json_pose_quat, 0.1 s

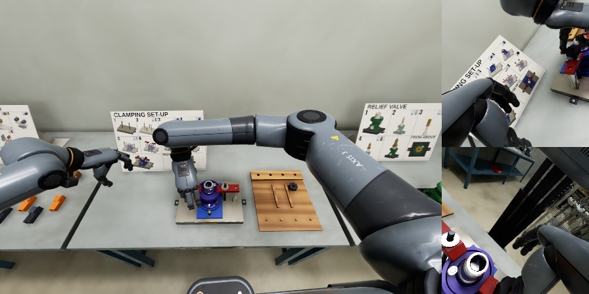R 415 74 160, 2 0 -100, -99 -14 -1, 90, tips 16 -11 122, 28 96 125, 6 95 124, -13 40 65. L 461 322 221, 0 0 -100, -85 53 0, 57, tips 17 -10 124, 27 -84 125, 6 -84 125, -13 -40 67. Base. Head -4 47. Camera 133 -3 688, 68 -4 -73, -6 -100 0
{"right": {"position": [0.415, 0.074, 0.160], "rotation": [0.004, -0.754, 0.657, -0.007], "gripper": 0.090, "thumb": [0.016, -0.011, 0.122], "index": [0.028, 0.096, 0.125], "middle": [0.006, 0.095, 0.124], "ring": [-0.013, 0.040, 0.065]}, "left": {"position": [0.461, 0.322, 0.221], "rotation": [0.003, 0.487, -0.874, 0.000], "gripper": 0.057, "thumb": [0.017, -0.010, 0.124], "index": [0.027, -0.084, 0.125], "middle": [0.006, -0.084, 0.125], "ring": [-0.013, -0.040, 0.067]}, "base": [0.000, 0.000, 0.000], "head": [-0.064, 0.819]}

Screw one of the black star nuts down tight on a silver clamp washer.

{"right": {"position": [0.395, 0.061, 0.158], "rotation": [-0.002, -0.755, 0.656, -0.002], "gripper": 0.096, "thumb": [0.019, -0.017, 0.119], "index": [0.029, 0.105, 0.124], "middle": [0.006, 0.107, 0.124], "ring": [-0.013, 0.040, 0.066]}, "left": {"position": [0.459, 0.320, 0.223], "rotation": [0.001, 0.487, -0.873, 0.000], "thumb": [0.017, -0.009, 0.124]}, "head": [-0.065, 0.819]}
